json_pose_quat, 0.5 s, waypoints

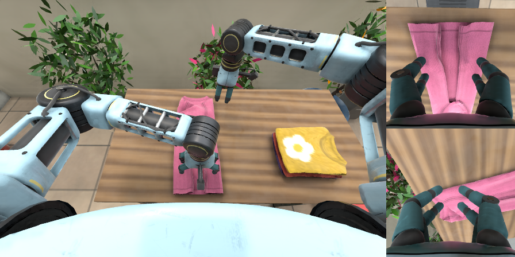R 525 -116 119, 0 0 -100, -97 26 0, 28, tips 19 -22 131, 19 22 131, -19 22 131, -19 -22 132. L 263 -18 62, 0 0 -100, 0 100 0, 92, tips 18 55 132, 19 -53 132, -19 -53 132, -19 53 132. Base. Head 0 60. Camera 120 -1 568, 49 0 -87, 0 -100 0
{"right": {"position": [0.525, -0.116, 0.119], "rotation": [0.002, 0.608, -0.794, 0.000], "gripper": 0.028, "thumb": [0.019, -0.022, 0.131], "index": [0.019, 0.022, 0.131], "middle": [-0.019, 0.022, 0.131], "ring": [-0.019, -0.022, 0.132]}, "left": {"position": [0.263, -0.018, 0.062], "rotation": [0.001, -0.002, -1.000, -0.001], "gripper": 0.092, "thumb": [0.018, 0.055, 0.132], "index": [0.019, -0.053, 0.132], "middle": [-0.019, -0.053, 0.132], "ring": [-0.019, 0.053, 0.132]}, "base": [0.000, 0.000, 0.000], "head": [0.001, 1.051]}

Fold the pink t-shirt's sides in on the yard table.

{"right": {"index": [0.019, 0.023, 0.131], "ring": [-0.019, -0.022, 0.131]}, "left": {"position": [0.272, -0.017, 0.028], "rotation": [-0.002, -0.001, -1.000, 0.002], "gripper": 0.112, "thumb": [0.018, 0.066, 0.131], "index": [0.019, -0.066, 0.131], "middle": [-0.019, -0.066, 0.131], "ring": [-0.019, 0.066, 0.131]}, "head": [0.000, 1.050]}
